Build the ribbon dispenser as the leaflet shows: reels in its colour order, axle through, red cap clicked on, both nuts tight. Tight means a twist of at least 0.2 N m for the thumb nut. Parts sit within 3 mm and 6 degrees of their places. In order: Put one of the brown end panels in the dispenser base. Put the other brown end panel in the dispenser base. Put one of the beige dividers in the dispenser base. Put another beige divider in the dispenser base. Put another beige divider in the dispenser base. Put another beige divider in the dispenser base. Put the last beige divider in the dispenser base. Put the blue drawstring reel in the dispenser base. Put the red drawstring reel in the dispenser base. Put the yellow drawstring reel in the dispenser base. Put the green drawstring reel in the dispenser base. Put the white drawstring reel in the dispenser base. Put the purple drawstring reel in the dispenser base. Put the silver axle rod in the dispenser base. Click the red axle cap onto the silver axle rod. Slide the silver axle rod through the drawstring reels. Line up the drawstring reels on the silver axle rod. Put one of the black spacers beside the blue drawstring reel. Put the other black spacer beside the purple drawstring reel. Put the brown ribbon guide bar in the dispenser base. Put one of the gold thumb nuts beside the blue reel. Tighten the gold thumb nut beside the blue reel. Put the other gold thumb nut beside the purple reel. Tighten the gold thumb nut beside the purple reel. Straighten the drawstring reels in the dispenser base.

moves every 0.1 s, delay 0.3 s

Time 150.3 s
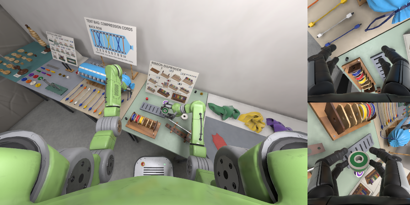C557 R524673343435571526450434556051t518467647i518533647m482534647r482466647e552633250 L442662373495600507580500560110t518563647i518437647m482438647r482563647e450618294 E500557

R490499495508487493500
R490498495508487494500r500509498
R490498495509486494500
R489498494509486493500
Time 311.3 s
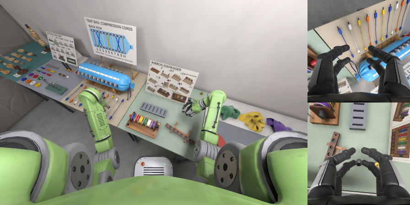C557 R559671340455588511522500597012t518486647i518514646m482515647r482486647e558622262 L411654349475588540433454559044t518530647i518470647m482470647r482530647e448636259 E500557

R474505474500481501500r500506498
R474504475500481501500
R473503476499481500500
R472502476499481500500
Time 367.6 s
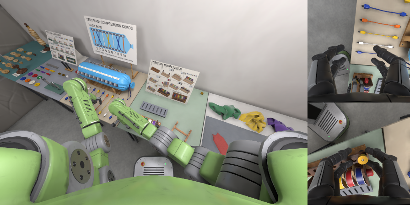C557 R453686325500600500425500566031t518476647i518523647m482525647r482477646e513615277 L398658344487599510528494596070t518543647i518457647m482457647r482543647e440620272 E500557

R492499498m500502500
R496500493
R498499491
R497499491r500501500
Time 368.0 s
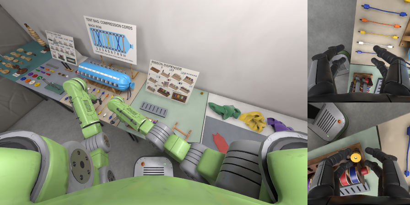C557 R449686328500600499425500566031t518476647i518523647m482523647r482476646e508612280 L398658344487599510528494596070t518543647i518457647m482457647r482543647e440620272 E500557

R495499492
R494499494r500502500
R493499495r500503500
R493499496
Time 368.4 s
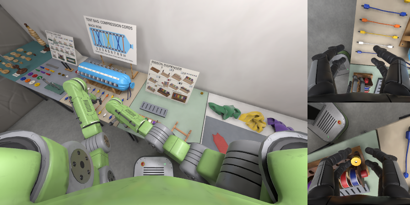C557 R447686326500600500425500566031t518476647i518523647m482524647r482475647e508612279 L398658344487599510528494596070t518543647i518457647m482457647r482543647e440620272 E500557

R493499497r500506499
R493498495
R495498493r500508498
R501499490
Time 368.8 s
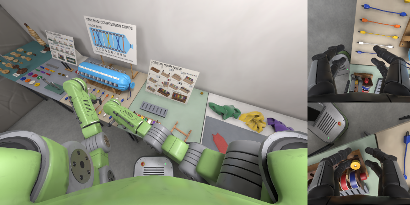C557 R445686324500600500425500566031t518476647i518523647m482524647r482472648e506612279 L398658344487599510528494596070t518543647i518457647m482457647r482543647e440620272 E500557

R509499488r500502499
R513499488r500498501
R514499490r500497501
R512499497
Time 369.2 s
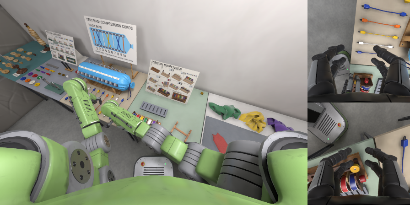C557 R443686321500600500425500566031t518476647i518523647m482524647r482479646e506612278 L398658344488599510528494596070t518543647i518457647m482457647r482543647e440620272 E500557

R509500503
R504500506
R503500508
R505500508
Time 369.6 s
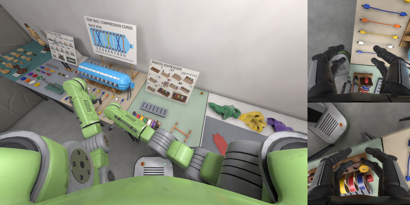C557 R448686319499600500425500566031t518476647i518523647m482524647r482477647e511615275 L398658344487599510528494596070t518543647i518457647m482457647r482543647e440620273 E500557

R506500508m500498499
R507500506m500497499
R507500505m500495499
R508500504
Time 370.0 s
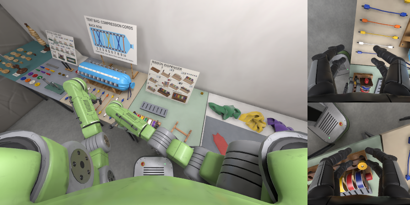C557 R449686321500600500425500566031t518476647i518523647m482527647r482477647e512614276 L398658344488599510528494596070t518543647i518457647m482457647r482543647e440620272 E500557

R508500503m500494499
R507500504m500493499
R504499506
R496499510m500496499
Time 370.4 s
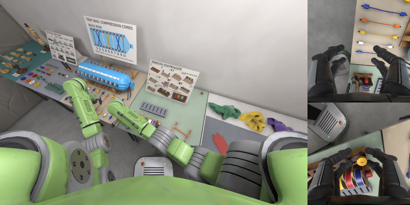C557 R451686324500600500425500566031t518476647i518523647m482527647r482477647e513614277 L398658344487599510528494596070t518543647i518457647m482457647r482543647e440620272 E500557

R490499511m500501500
R489499505m500503500
R492500498
R495499493
